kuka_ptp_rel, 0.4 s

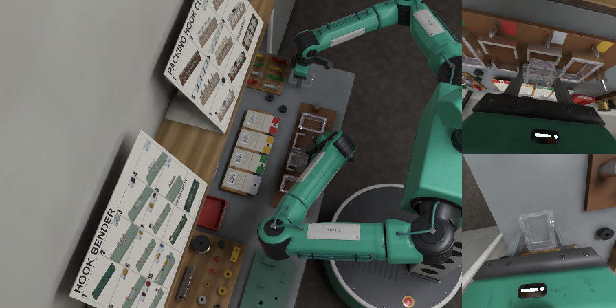R joints 52 59 -65 102 70 -86 39, 552 -364 13, 0 0 -100, -1 100 0, 63. L joints 76 15 -103 121 -140 94 -70, 459 -19 57, 52 0 -86, -1 100 0, 63. Torso joints 599. Base. Camera 387 742 1755, 17 -38 -91, -95 -31 -4

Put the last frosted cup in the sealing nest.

R: GRIP(61.5)
L: PTP_REL {A1 -0.19, A2 0.05, A3 -0.26, A4 -0.01, A5 -0.31, A6 -0.11, A7 0.11}
L: GRIP(61.5)
